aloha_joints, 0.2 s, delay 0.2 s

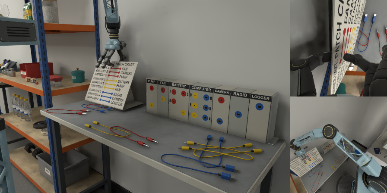R joints 24 70 43 66 133 -61 46, 909 -43 248, 0 0 -100, -91 41 0, 26, tips 0 -26 158, 30 120 161, 0 23 160, -30 121 160. Torso joints 796. Base. Camera -469 -713 412, 92 31 -24, 32 -95 -1
[0.413, 1.220, 0.742, 1.153, 2.322, -1.057, 0.797, 0.17, 0.000, -0.026, 0.158, 0.030, 0.120, 0.161, 0.000, 0.023, 0.160, -0.030, 0.121, 0.160, 0.796, 0.000, 0.000, 0.000]

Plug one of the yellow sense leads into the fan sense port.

[0.424, 1.172, 0.766, 1.159, 2.341, -1.102, 0.790, 0.16, 0.000, -0.025, 0.158, 0.030, 0.124, 0.157, 0.000, 0.023, 0.160, -0.030, 0.124, 0.157, 0.796, 0.000, 0.000, 0.000]
